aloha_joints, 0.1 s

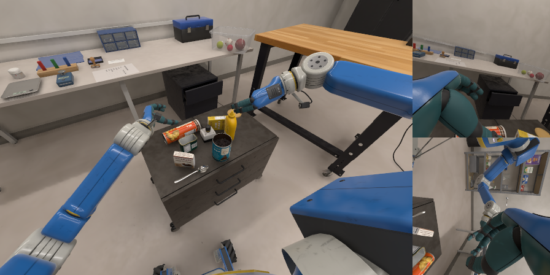R joints 27 95 -25 109 152 -53 -126, 520 -271 398, 66 37 -66, -42 90 10, 32, tips 15 24 124, 21 70 125, 4 70 125. L joints 36 24 -34 106 6 -53 98, 656 -32 318, 41 -76 -51, -91 -38 -18, 81, tips 15 1 124, 21 -95 125, 4 -95 126. Torso joints 435. Base. Head -17 46. Camera 129 -26 705, 67 -21 -72, -30 -95 0
[0.620, 0.412, -0.600, 1.846, 0.099, -0.919, 1.711, 0.85, 0.015, 0.001, 0.124, 0.021, -0.095, 0.125, 0.004, -0.095, 0.126, 0.474, 1.665, -0.439, 1.900, 2.652, -0.920, -2.204, 0.33, 0.015, 0.024, 0.124, 0.021, 0.070, 0.125, 0.004, 0.070, 0.125, 0.435, 0.000, 0.000, 0.000, -0.303, 0.797]

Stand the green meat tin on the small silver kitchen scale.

[0.669, 0.372, -0.653, 1.663, 0.160, -0.873, 1.657, 0.85, 0.015, 0.002, 0.124, 0.021, -0.095, 0.125, 0.004, -0.095, 0.126, 0.414, 1.667, -0.382, 1.890, 2.691, -0.913, -2.210, 0.33, 0.015, 0.023, 0.124, 0.021, 0.070, 0.125, 0.004, 0.071, 0.125, 0.435, 0.000, 0.000, 0.000, -0.303, 0.797]
